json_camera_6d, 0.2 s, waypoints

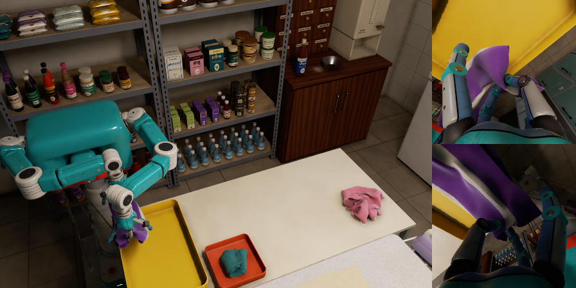R -395 225 1513, 2 76 65, -36 -60 72, 2, tips 0 -6 121, 75 0 122, 0 9 121, -76 0 121. L -324 343 1369, 2 77 64, 35 59 -72, 2, tips 0 7 124, 75 0 122, 0 -8 123, -83 0 119. Base. Camera 1307, -2 -76 -64
{"right": {"position": [-0.395, 0.225, 1.513], "rotation": [-0.935, 0.244, -0.259, -0.355, -0.601, 0.716], "gripper": 0.002, "thumb": [0.000, -0.006, 0.121], "index": [0.075, 0.000, 0.122], "middle": [0.000, 0.009, 0.121], "ring": [-0.076, 0.000, 0.121]}, "left": {"position": [-0.324, 0.343, 1.369], "rotation": [0.935, -0.245, 0.256, 0.353, 0.595, -0.722], "gripper": 0.002, "thumb": [0.000, 0.007, 0.124], "index": [0.075, 0.000, 0.122], "middle": [0.000, -0.008, 0.123], "ring": [-0.083, 0.000, 0.119]}, "base": [0.000, 0.000, 0.000]}

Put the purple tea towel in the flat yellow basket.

{"right": {"position": [-0.396, 0.224, 1.513], "rotation": [-0.934, 0.245, -0.259, -0.356, -0.601, 0.716], "gripper": 0.001, "thumb": [0.000, 0.002, 0.116], "index": [0.075, 0.000, 0.122], "middle": [0.000, -0.003, 0.114], "ring": [-0.075, 0.000, 0.122]}, "left": {"position": [-0.325, 0.343, 1.369], "rotation": [0.935, -0.245, 0.256, 0.353, 0.594, -0.723], "gripper": 0.000, "thumb": [0.000, -0.002, 0.119], "index": [0.075, 0.000, 0.122], "middle": [0.000, 0.004, 0.116], "ring": [-0.084, 0.000, 0.118]}, "base": [0.000, 0.000, 0.000]}
